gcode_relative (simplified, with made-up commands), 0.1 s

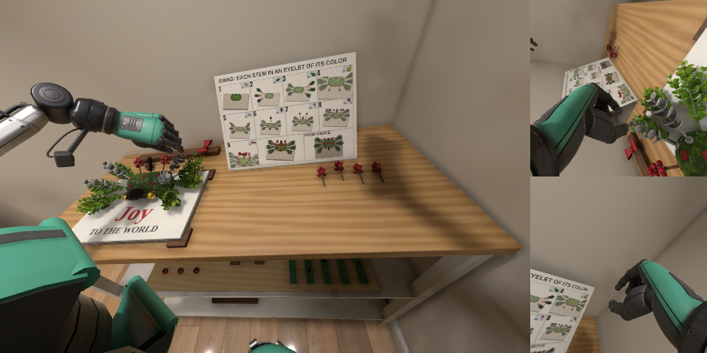R 679 147 1196, 50 8 -86, 85 13 51, 11, tips 15 29 124, 15 65 125, 6 44 74, -10 40 66, -21 39 59. L 391 525 943, 50 23 -83, -40 91 1, 10, tips 15 -29 125, 15 -65 125, 6 -44 75, -10 -40 66, -21 -39 60. Base. Head 34 28. Camera 198 51 1172, 57 49 -66, 54 -83 -16

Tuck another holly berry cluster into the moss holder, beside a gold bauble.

T1 G91 G1 X0.0 Y0.0 Z0.0 A0.0 B0.0 C0.0 S10.6
T2 G91 G1 X10.0 Y-19.9 Z1.1 A-0.7 B1.2 C0.7 S10.6
